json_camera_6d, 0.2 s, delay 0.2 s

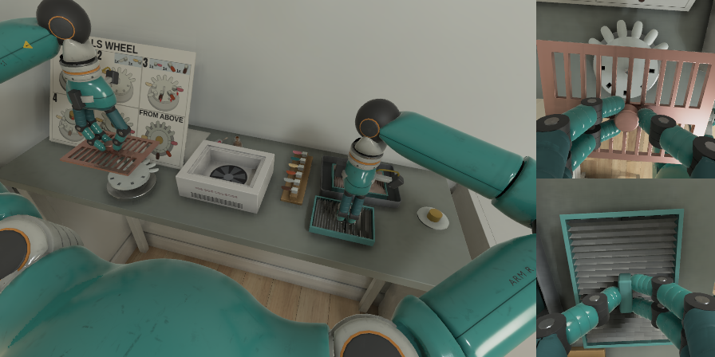R 172 75 653, -6 74 67, -24 64 -73, 6, tips 0 -12 145, 12 12 146, -12 11 146. L -340 -76 625, -6 75 66, 97 20 -14, 11, tips 0 18 145, 12 -9 146, -12 -11 146. Base. Camera 1326, 6 -74 -67
{"right": {"position": [0.172, 0.075, 0.653], "rotation": [0.970, 0.200, -0.137, -0.235, 0.641, -0.731], "gripper": 0.006, "thumb": [0.000, -0.012, 0.145], "index": [0.012, 0.012, 0.146], "middle": [-0.012, 0.011, 0.146]}, "left": {"position": [-0.340, -0.076, 0.625], "rotation": [0.241, -0.633, 0.735, 0.969, 0.203, -0.143], "gripper": 0.011, "thumb": [0.000, 0.018, 0.145], "index": [0.012, -0.009, 0.146], "middle": [-0.012, -0.011, 0.146]}, "base": [0.000, 0.000, 0.000]}

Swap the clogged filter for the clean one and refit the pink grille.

{"right": {"position": [0.173, 0.047, 0.628], "rotation": [0.970, 0.199, -0.137, -0.234, 0.641, -0.731], "gripper": 0.000, "thumb": [0.000, 0.009, 0.134], "index": [0.012, -0.004, 0.140], "middle": [-0.012, -0.004, 0.139]}, "left": {"position": [-0.340, -0.076, 0.625], "rotation": [0.241, -0.634, 0.735, 0.969, 0.203, -0.143], "gripper": 0.000, "thumb": [0.000, -0.002, 0.136], "index": [0.012, 0.005, 0.139], "middle": [-0.012, 0.009, 0.136]}, "base": [0.000, 0.000, 0.000]}
